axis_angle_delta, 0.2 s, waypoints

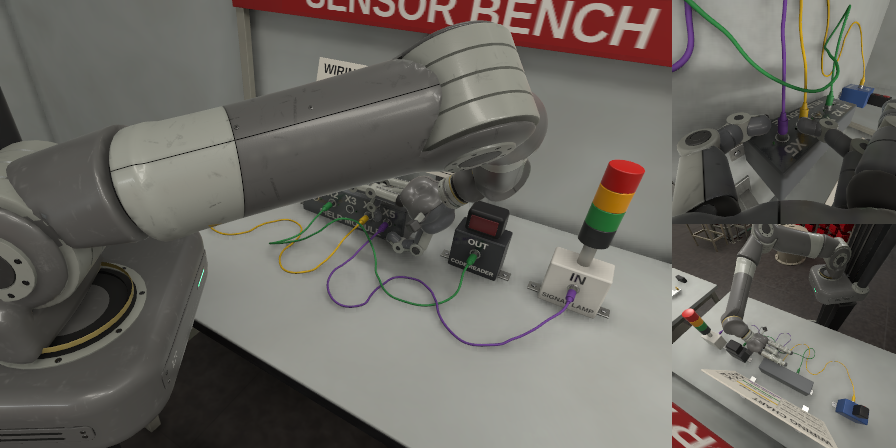R 455 419 52, -58 41 -70, -57 42 71, 32, tips 0 -28 158, 30 124 157, 0 27 160, -30 122 159. Base. Camera 310 -327 568, 5 83 -56, 100 -4 3

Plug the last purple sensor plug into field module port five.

position: 0.6 -1.0 2.0; rotation: -0.52 -0.85 0.00 1.0; gripper: 4.4; thumb: 0.0 -0.6 0.0; index: 0.0 0.0 0.0; middle: 0.0 0.5 0.0; ring: 0.0 0.4 -0.3
base: 0.0 0.0 0.0
